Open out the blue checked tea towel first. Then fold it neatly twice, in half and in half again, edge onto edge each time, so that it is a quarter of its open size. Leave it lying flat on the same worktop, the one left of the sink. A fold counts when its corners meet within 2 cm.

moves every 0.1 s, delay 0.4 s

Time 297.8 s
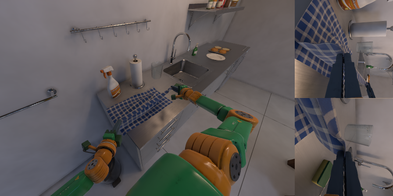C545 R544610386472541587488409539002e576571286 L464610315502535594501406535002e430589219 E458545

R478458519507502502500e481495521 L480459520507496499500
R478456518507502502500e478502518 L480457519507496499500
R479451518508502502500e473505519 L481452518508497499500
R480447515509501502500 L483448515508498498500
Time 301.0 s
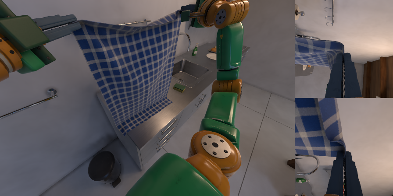C545 R540508385475502597499400502002e564551302 L462508313520497598473404502002e420539223 E458545

hold
hold
hold
hold
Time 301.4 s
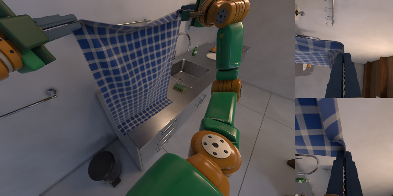C545 R540508384475502597499400502002e564551302 L462508313520497598473404502002e420539223 E458545

hold
hold
hold
hold
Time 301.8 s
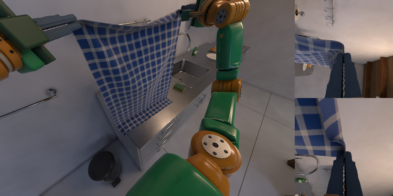C545 R540508385475502597499400502002e563551302 L462508313520497598473404502002e420539223 E458545

hold
hold
hold
hold
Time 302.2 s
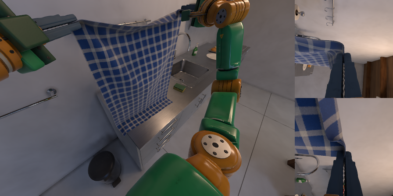C545 R540508385475502597499400502002e563551302 L462508313520497598473404502002e420539223 E458545

hold
hold
hold
hold
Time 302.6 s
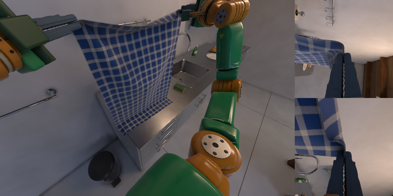C545 R540508385475502597499400502002e563551302 L462508313520497598473404502002e420539223 E458545

hold
hold
R501498497 L501498497500500499500
R504490492501500501500 L505490492500502498500
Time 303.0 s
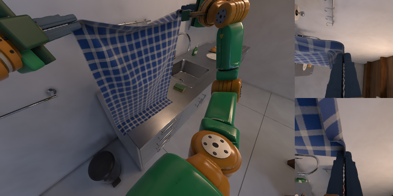C545 R540508385475502597499400502002e563551302 L462508313520497598473404502002e420539223 E458545

R508481486502501501500 L509481486501504497500
R512474481503502500500 L512475481502506496500
R513471479503503500500 L513473479502507495500
R511470480504503500500 L511471481502507494500
R509470483504502501500 L509472484502507494500
R508471486503502501500 L507473487502507494500
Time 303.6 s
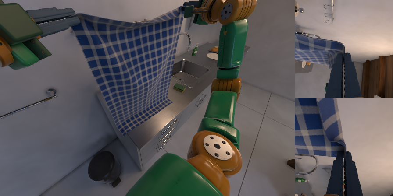C545 R542505382476501597500400501002e562550303 L464505311522496597471404503002e421537222 E458545

R507472487503503501500 L506474488502507493500
R508478486503503500500 L506479487501507494500
R509485485503502500500 L507485486501506495500
R510491484502502500500 L509492485500506496500
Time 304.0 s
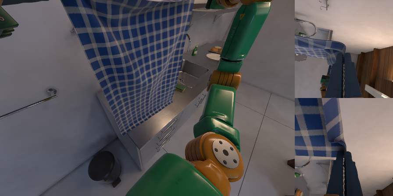C545 R547493375479498598500400498002e558544305 L468493304531493595464407505002e422532222 E458545

R511494484 L511495485500505497500
R511496485 L511497485499505498500
R511497485500501500500 L511498485499505498500
R511498485 L511499485499505498500e498498496
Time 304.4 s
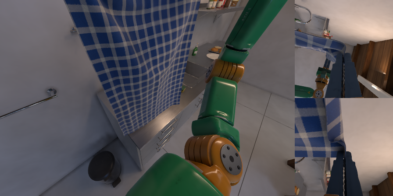C545 R551485370481495598501400495002e555537305 L471485300540489591457410507002e423530221 E458545

R510499486 L510500485500505498500
R510500486500501500500 L510500485500504498500
R510500487 L510501486499504499500
R510501487 L511502487499504499500
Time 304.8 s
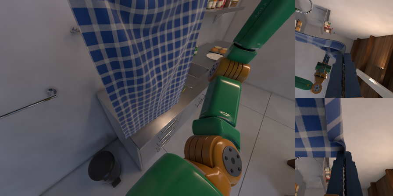C545 R554483365483494598501400495002e556536304 L475483295545488589455411511002e423530221 E458545

R510502488500501500500 L510502488499504499500
R509502489 L508502489499503498500
R506501490 L507502490499503499500
R503500493
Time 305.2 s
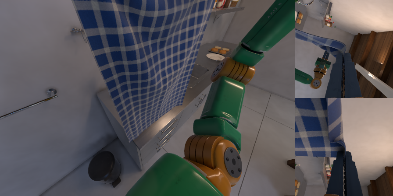C545 R559484360484495599501400495002e558536303 L480484289550488585453413515002e422530219 E458545

L501500496
hold
hold
R500499498
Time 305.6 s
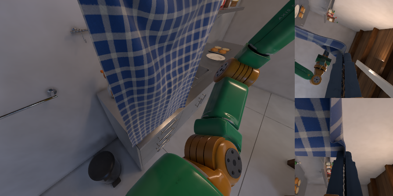C545 R563485356485495599501400495002e560536302 L484485285554488583452414518002e421530219 E458545

hold
hold
L500500497
L500500497
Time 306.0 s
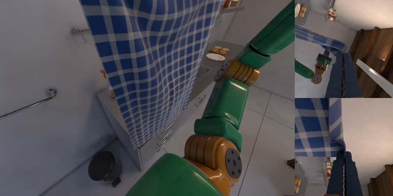C545 R563485356485495599501400495002e560536301 L484485285555488583453414519002e421530219 E458545

hold
hold
hold
hold
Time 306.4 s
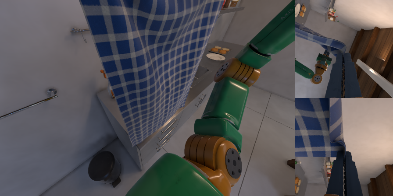C545 R563485356485495599501400495002e560536301 L484485285555488583453414519002e421530219 E458545

hold
hold
hold
R495505504 L495505503500498501500
